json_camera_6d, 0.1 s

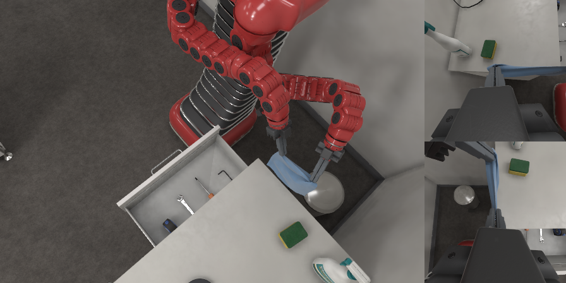R 255 37 1123, 25 71 65, -80 53 -27, 2. L 361 129 1092, -28 84 47, -77 -49 42, 2. Camera 1395, 9 -35 -93
{"right": {"position": [0.255, 0.037, 1.123], "rotation": [0.543, 0.456, -0.705, -0.802, 0.531, -0.275], "gripper": 0.002}, "left": {"position": [0.361, 0.129, 1.092], "rotation": [-0.578, 0.242, -0.780, -0.766, -0.491, 0.415], "gripper": 0.002}}

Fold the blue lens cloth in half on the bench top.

{"right": {"position": [0.276, 0.020, 1.131], "rotation": [0.544, 0.458, -0.703, -0.802, 0.531, -0.275], "gripper": 0.000}, "left": {"position": [0.385, 0.111, 1.101], "rotation": [-0.578, 0.242, -0.779, -0.766, -0.490, 0.416], "gripper": 0.000}}
